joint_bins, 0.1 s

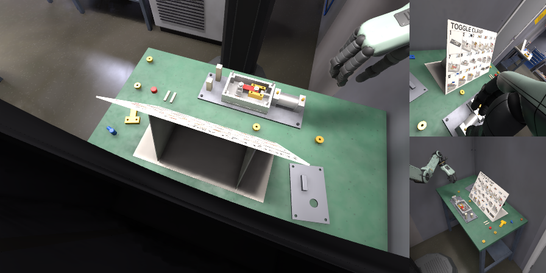R joints -48 39 56 -35 -110 109, 563 361 1032, 0 0 -100, 36 -93 0, 30, tips 19 32 149, 30 81 150, 8 81 150, -14 49 80. Torso joints 843. Base. Camera 980 136 1405, -37 -14 -92, -33 94 -1

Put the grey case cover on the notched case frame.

128 132 120 131 127 137 67 128 128 128 128 128 128 128 128 128 128 128 128 128 128 128 128
